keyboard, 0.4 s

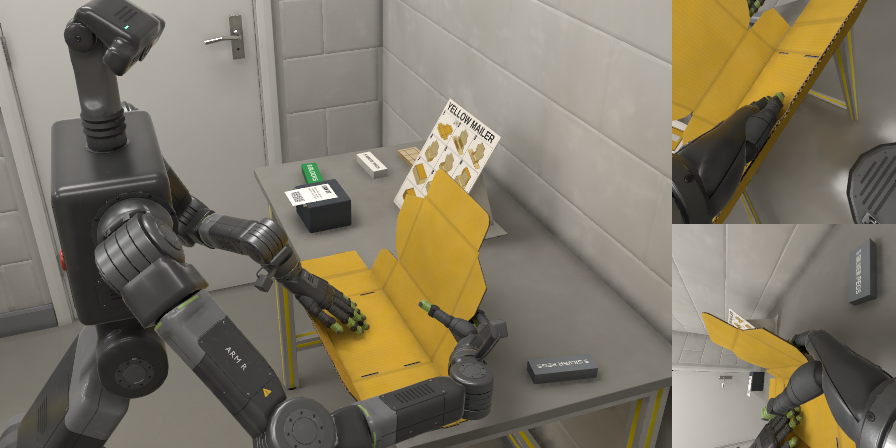R 179 855 1129, -48 -13 87, 77 42 48, 96, tips 15 -12 123, 21 98 126, 4 106 125, -12 107 122, -28 104 102. L -76 1003 1255, -8 100 1, -99 -9 12, 30, tips 55 -104 74, 27 -143 97, 4 -154 102, -18 -145 98, -40 -123 85. Base. Camera 1802, -1 51 86, 100 3 0

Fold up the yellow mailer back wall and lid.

R> a29 s12 i4 q3 l12 index 0 -1 0 L> x14
